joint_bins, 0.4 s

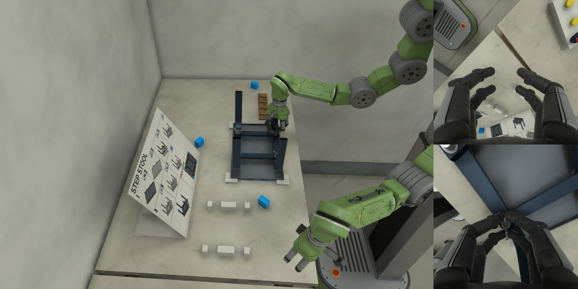R joints 4 -5 38 69 135 127 162, 492 -225 918, 0 0 -100, 86 -51 0, 0, tips 18 -7 146, 18 5 145, -18 8 146, -18 -5 145. L joints 33 -8 57 62 61 -136 -111, 468 402 1003, 13 -11 -99, 67 74 0, 37, tips 18 26 146, 18 -27 146, -18 -26 146, -18 27 146. Torso joints 848. Base. Camera 646 819 1874, 8 -70 -71, -100 -7 -4

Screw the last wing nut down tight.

128 128 128 128 128 128 128 0 128 118 136 128 140 139 128 141 140 128 115 139 117 122 129 132 125 133 136 86 128 131 128 128 126 128 128 125 128 128 130 128 128 128 128 128
